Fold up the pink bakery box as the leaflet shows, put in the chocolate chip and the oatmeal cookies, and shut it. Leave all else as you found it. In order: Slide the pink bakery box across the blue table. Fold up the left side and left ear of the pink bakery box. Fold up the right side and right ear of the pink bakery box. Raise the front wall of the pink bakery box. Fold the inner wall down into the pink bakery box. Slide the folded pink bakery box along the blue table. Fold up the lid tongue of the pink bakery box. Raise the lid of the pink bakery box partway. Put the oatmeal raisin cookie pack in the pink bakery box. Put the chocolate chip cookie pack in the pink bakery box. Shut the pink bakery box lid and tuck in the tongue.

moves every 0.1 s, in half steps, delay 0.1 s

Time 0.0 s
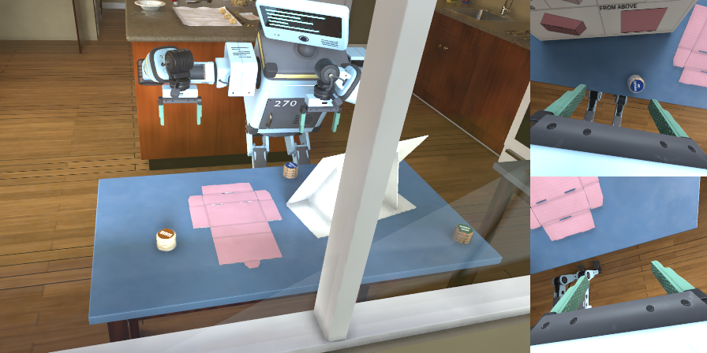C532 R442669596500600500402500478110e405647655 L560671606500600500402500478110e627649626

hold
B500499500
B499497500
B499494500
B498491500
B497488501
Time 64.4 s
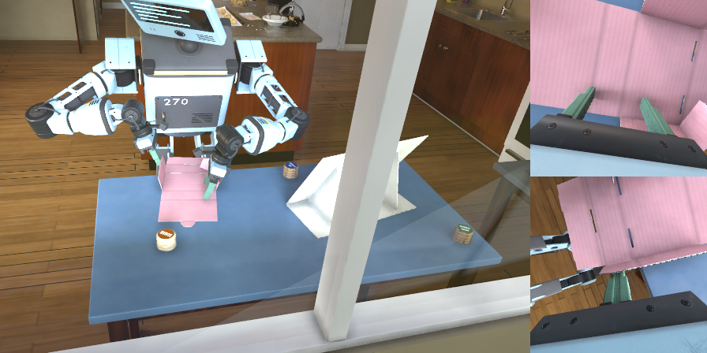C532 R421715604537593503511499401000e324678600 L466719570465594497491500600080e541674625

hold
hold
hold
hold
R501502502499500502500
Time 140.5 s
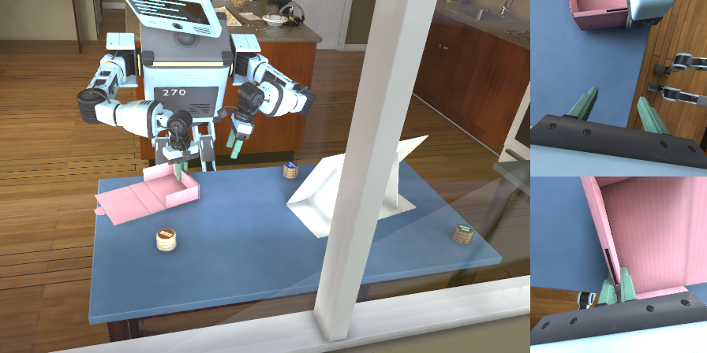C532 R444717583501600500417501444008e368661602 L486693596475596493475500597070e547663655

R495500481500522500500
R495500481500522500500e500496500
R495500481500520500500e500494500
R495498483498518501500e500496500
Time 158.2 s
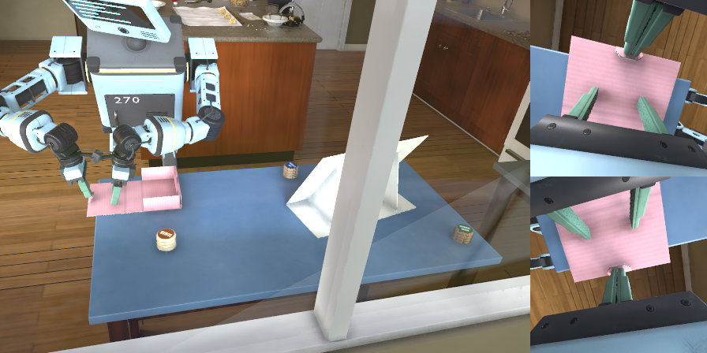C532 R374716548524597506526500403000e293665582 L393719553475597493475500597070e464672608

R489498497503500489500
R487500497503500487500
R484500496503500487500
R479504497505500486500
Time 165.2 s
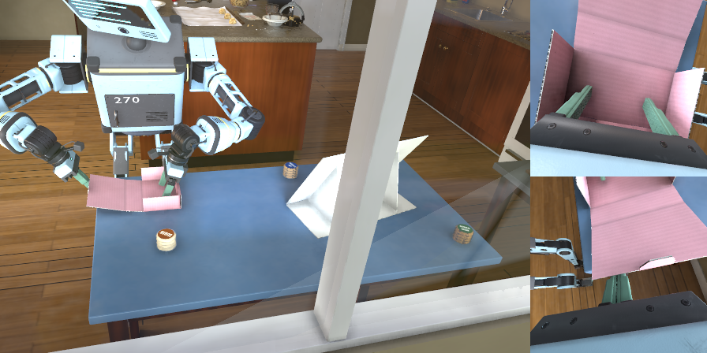C532 R372716562555582515525500403000e276670594 L431719563464593491475500597090e499678626

R507470502
R508470500
R510470499
R511470501
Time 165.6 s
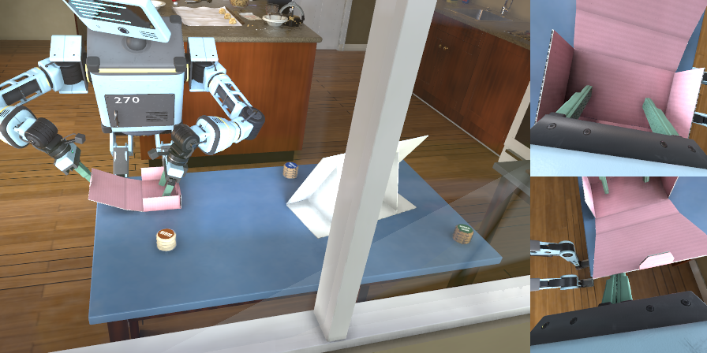C532 R374709562555582515525500403000e277668593 L431719563464593491475500597090e499678626

R513470501501500498500
R515472502
R517472502
R519472503501500498500e510486489
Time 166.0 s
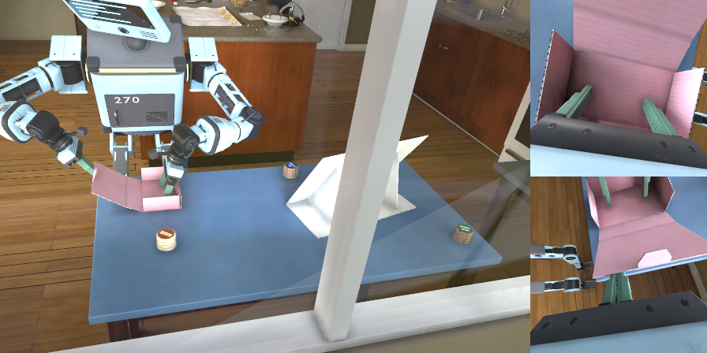C532 R377702563556581515525501403000e278667591 L431719563464593491475500597090e499678626

R521472503501500496500
R523472502501500496500
R524472504500500494500
R525476508502500493500
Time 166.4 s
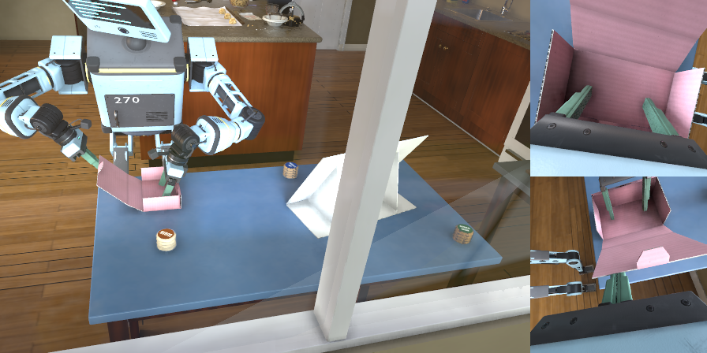C532 R382696564558580516525501403000e281665589 L431719563464593491475500597090e499678626

R525482510502500493500
R529486509502500493500
R532490510502500491500
R534492510504500491500
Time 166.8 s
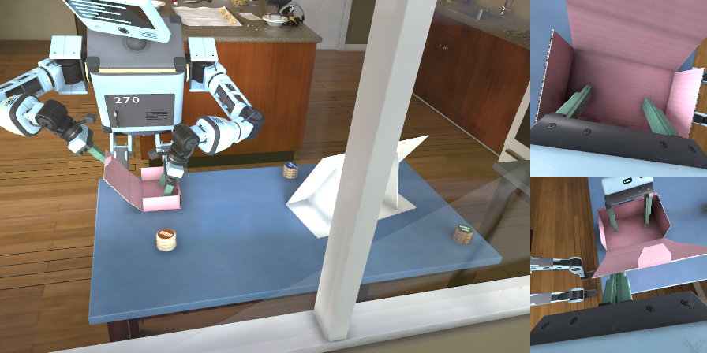C532 R388692566562576517525500403000e283665587 L431719563464593491475500597090e499678626

R533496508502500491500
R532500504502500493500
R530506503502500493500
R529510501
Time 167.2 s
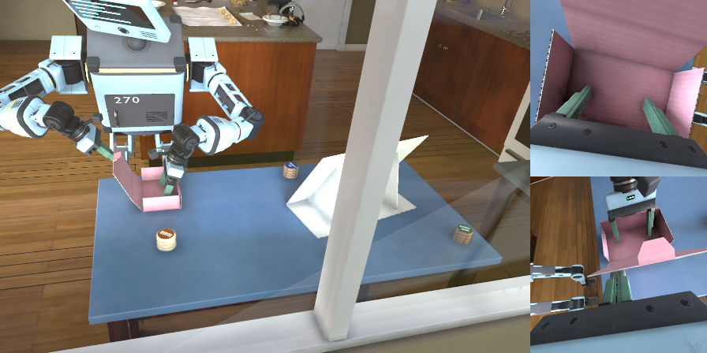C532 R395691567567572518526501403000e287667586 L431719563464593491475500597090e499678626

R527512501501500496500
R526512504501500496500e513506495
R521512503501500496500e511504495
R521514503501500496500
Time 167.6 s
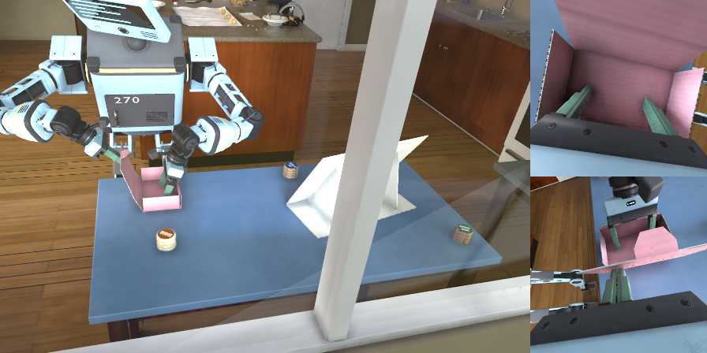C532 R400694568569570519525501403000e291669584 L431719563464593491475500597090e499678626

R521516503501500496500
R519516501501500496500
R516516500
R512514499501500498500
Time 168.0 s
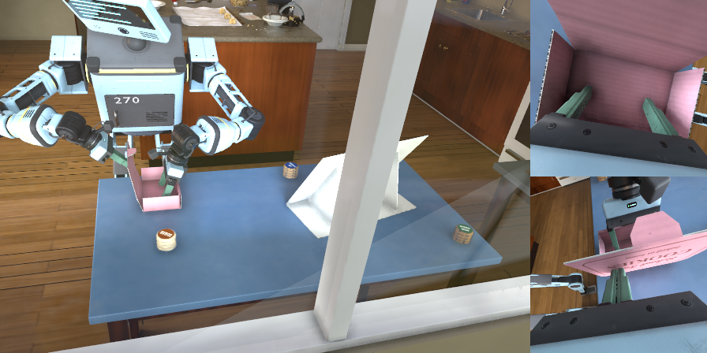C532 R404697568571568519526500403000e293671583 L431719563464593491475500597090e499678626

R510512499
R506508500
hold
hold
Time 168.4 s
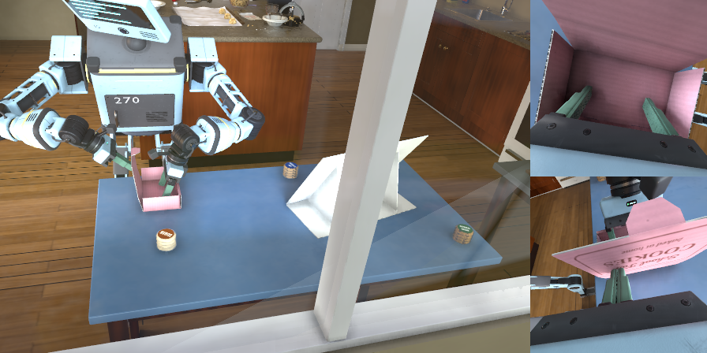C532 R406699569572567519526501403000e295673583 L431719563464593491475500597090e499678626

hold
R501502498
R504506499499502498500
R506510498
R504510499
R506508498
